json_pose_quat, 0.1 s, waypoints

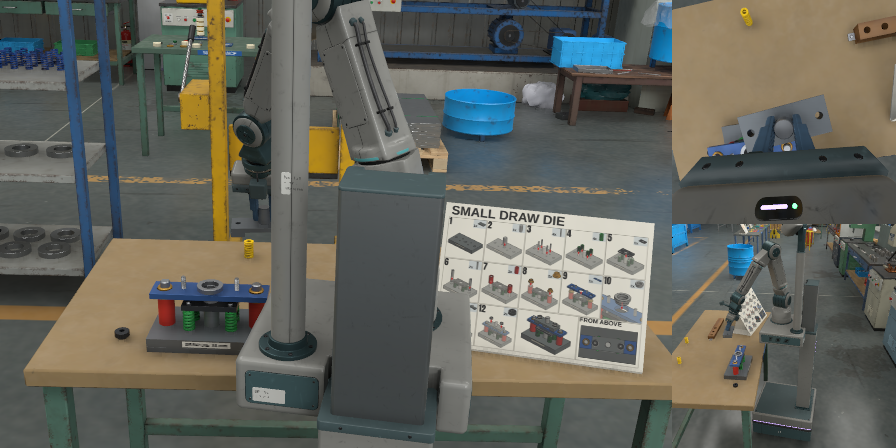R 355 292 247, 35 2 -94, 6 -100 0, 24. Base. Camera -1068 -55 809, 92 13 -37, 15 -99 3
{"arm": {"position": [0.355, 0.292, 0.247], "rotation": [0.003, -0.984, -0.029, -0.178], "gripper": 0.024}, "base": [0.000, 0.000, 0.000]}

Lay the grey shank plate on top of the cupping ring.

{"arm": {"position": [0.293, 0.348, 0.230], "rotation": [0.002, -0.983, 0.003, -0.182], "gripper": 0.000}}
